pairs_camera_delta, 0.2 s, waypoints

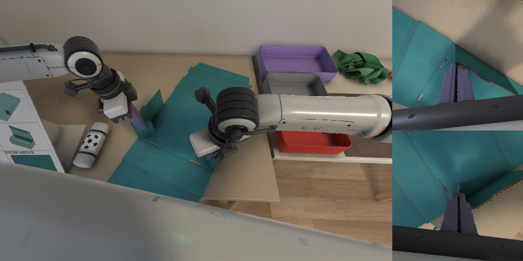R 41 68 515, -8 38 92, 91 -34 22, 2. L -174 -19 569, 18 48 86, -28 -81 52, 2. Base. Head 12 58. Camera 543, 0 -53 -85

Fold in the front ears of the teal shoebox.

R: position x=+1 y=+2 z=+1 rotation rx=-0.5 ry=+0.6 rz=-0.1 grip=+2 | L: position x=-1 y=+1 z=+2 rotation rx=-0.3 ry=-0.4 rz=+0.6 grip=+2 | base forward=+0 left=+0 turn_left=+0.0
